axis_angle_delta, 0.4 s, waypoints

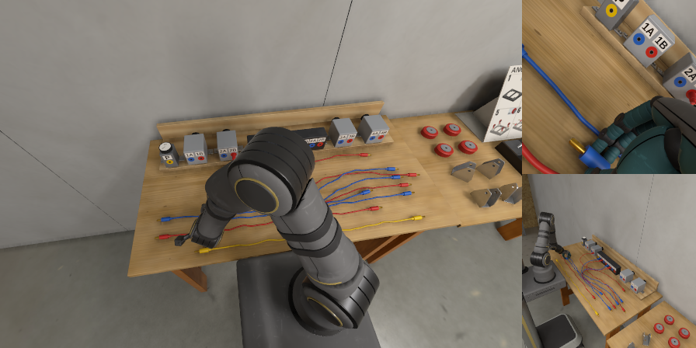R 331 268 862, 3 6 -100, 100 1 3, 13, tips 13 25 104, 20 50 105, 5 51 105. Base. Head -9 55. Camera 10 149 1553, 57 -9 -82, -15 -99 0

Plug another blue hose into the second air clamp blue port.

position: 0.8 -0.2 3.8; rotation: -0.01 0.00 -1.00 10.9; gripper: 0.0; thumb: 0.0 0.7 -0.2; index: -0.1 -0.6 -0.1; middle: 0.0 -0.3 -0.2
base: 0.0 0.0 0.0
head: 0.1 0.0
